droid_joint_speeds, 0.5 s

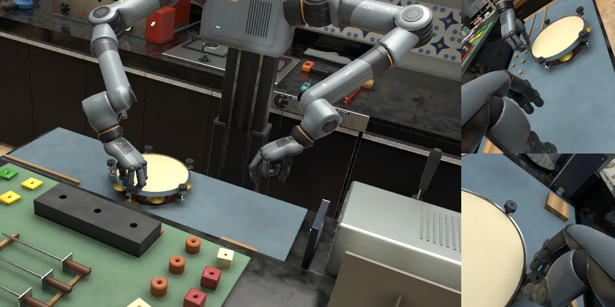R joints 47 44 -63 78 94 -48 -49, 590 -124 79, -1 -1 -100, 23 97 -1, 18, tips 17 29 123, 25 63 125, 6 65 124, -13 40 64. L joints 65 86 -100 123 90 -17 -22, 455 222 141, 0 0 -100, -45 89 0, 55, tips 16 -11 123, 27 -83 125, 6 -83 125, -13 -40 66. Torso joints 939. Base. Camera 1590 373 815, -85 -20 -48, -30 94 14

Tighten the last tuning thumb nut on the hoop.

[-0.45, 0.00, 0.09, 0.47, -1.98, 0.12, 2.64, 0.96, 0.000, 0.000, 0.000, 0.000, 0.000, 0.000, 0.000, 0.000, 0.000, 0.000, 0.000, -0.009, 0.00, 0.01, 0.00, 0.01, -0.01, 0.00, 0.01, 0.42, 0.000, 0.000, 0.000, 0.000, 0.000, 0.000, 0.000, 0.000, 0.000, 0.000, 0.000, 0.000, 0.000, 0.000, 0.000, 0.000]
